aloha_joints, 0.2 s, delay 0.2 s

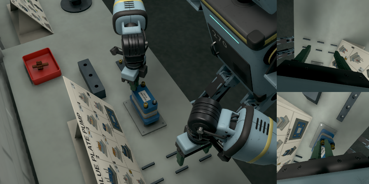R joints 133 14 -108 90 -71 77 120, 496 -30 145, 0 0 -100, -76 -66 0, 12. L joints 120 60 -82 106 97 -102 -42, 473 324 198, 0 0 -100, 100 1 0, 78. Torso joints 430. Base. Camera 775 597 992, -26 -55 -79, -90 44 -1
[2.099, 1.041, -1.432, 1.853, 1.690, -1.782, -0.732, 0.71, 2.320, 0.250, -1.888, 1.578, -1.247, 1.347, 2.096, 0.11, 0.430, 0.000, 0.000, 0.000]

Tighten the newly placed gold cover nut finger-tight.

[2.099, 1.041, -1.432, 1.852, 1.690, -1.782, -0.732, 0.71, 2.335, 0.245, -1.913, 1.578, -1.229, 1.327, 2.394, 0.00, 0.430, 0.000, 0.000, 0.000]
